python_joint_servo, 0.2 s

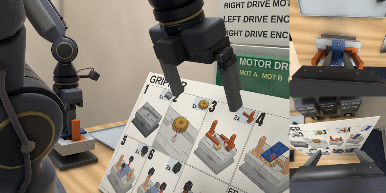R joints -4 -14 3 130 -30 45 22, 351 -240 272, 43 0 -91, -1 -100 0, 110. L joints 2 22 -4 129 -37 32 22, 340 238 88, 0 0 -100, -8 -100 0, 34. Torso joints 532. Base. Camera -29 -571 379, 61 76 -22, 79 -62 1
right.servo_j([-0.074, -0.251, 0.060, 2.267, -0.524, 0.777, 0.376])
right.gripper.move(0.110)
left.servo_j([0.029, 0.392, -0.070, 2.248, -0.640, 0.557, 0.383])
left.gripper.move(0.034)
torso.move(0.532)
base.move(0.000, 0.000, 0.000)

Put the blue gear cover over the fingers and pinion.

left.servo_j([0.027, 0.351, -0.049, 2.240, -0.607, 0.606, 0.359])
